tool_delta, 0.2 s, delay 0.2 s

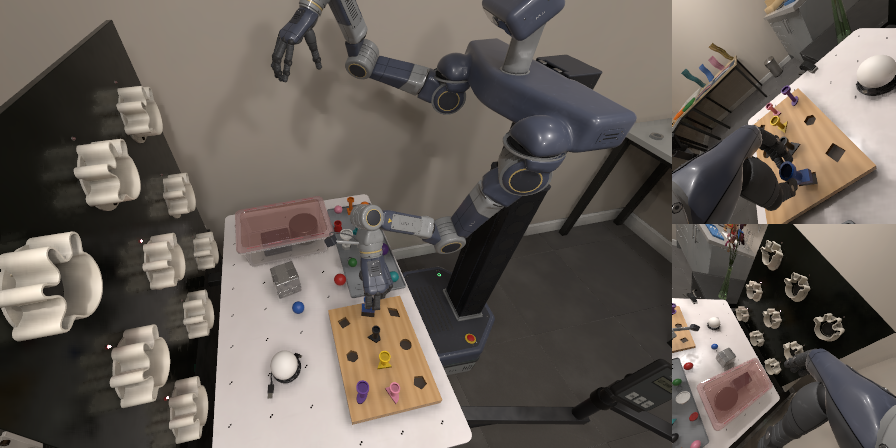R -101 311 896, 0 100 0, -75 0 -66, 96, tips 15 -12 123, 21 106 124, 4 106 125, -13 107 122, -28 104 102. L 68 779 486, 0 100 0, -19 0 98, 20, tips 15 -28 124, 24 -63 125, 6 -63 125, -10 -43 56, -22 -42 51. Base. Camera 881, -2 70 71, 100 3 0

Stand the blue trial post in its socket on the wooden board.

R500499500t500500500 L500500511500500500486t500492498i499503499m500503499r500500500l501500500 B500500500
